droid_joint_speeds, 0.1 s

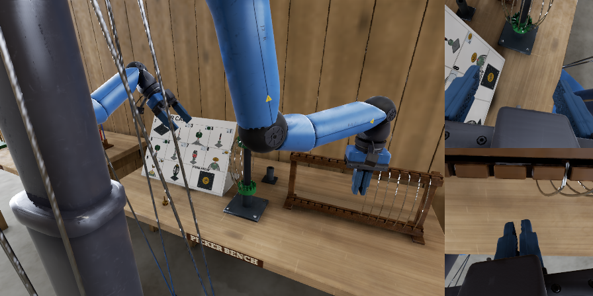R joints 45 5 92 0 -96 -54, 352 -489 922, 0 1 -100, 15 -99 -1, 8. L joints 4 -14 124 44 -104 -75, 353 83 1057, 6 -67 -74, -100 -9 0, 94. Torso joints 841. Base. Camera -331 -381 1309, 84 38 -40, 40 -92 -3

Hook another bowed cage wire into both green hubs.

[0.10, 0.17, -0.28, -0.03, 0.10, 0.49, 0.90, 0.00, 0.00, 0.00, 0.00, 0.00, 0.00, 0.00, 0.000, 0.000, 0.000, 0.00]
